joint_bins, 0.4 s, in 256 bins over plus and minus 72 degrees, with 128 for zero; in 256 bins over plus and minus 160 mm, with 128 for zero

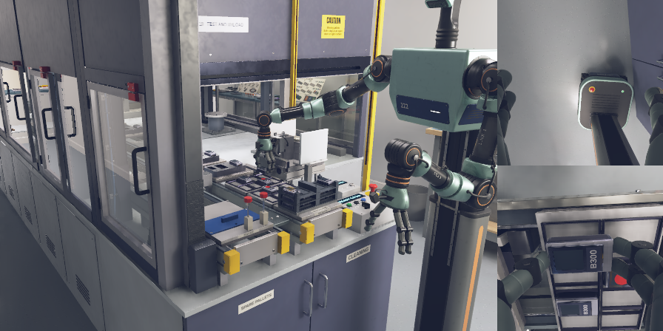R joints 5 59 59 60 -79 -132, 379 -676 212, 0 0 -100, -27 96 0, 58, tips 0 -38 145, 12 38 146, -12 38 146. L joints 2 -2 120 -3 -114 89, 429 229 277, 13 1 -99, 2 -100 0, 126, tips 0 75 145, 12 -74 147, -12 -74 147. Torso joints 897. Base. Camera 1184 1062 798, -37 -88 -29, -92 39 0

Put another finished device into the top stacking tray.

116 131 164 130 122 159 89 128 128 128 128 128 128 128 128 128 128 128 128 128 128 128 255 128 128 128 128 128 128 128 128 128 128 128 128 128
